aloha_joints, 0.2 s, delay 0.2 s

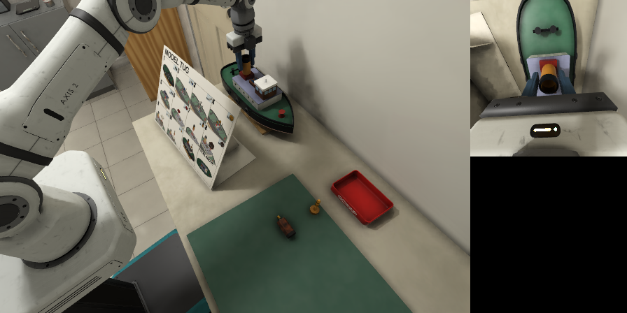R joints -18 64 50 1 65 114, 754 223 168, 0 1 -100, 99 -11 0, 40. Torso joints 604. Base. Camera 307 -386 675, 28 50 -82, 79 -60 -10
[-0.309, 1.124, 0.881, 0.009, 1.138, 1.985, 0.36, 0.604, 0.000, 0.000, 0.000]

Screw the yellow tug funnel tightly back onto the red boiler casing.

[-0.309, 1.128, 0.871, 0.007, 1.145, 1.099, 0.36, 0.604, 0.000, 0.000, 0.000]
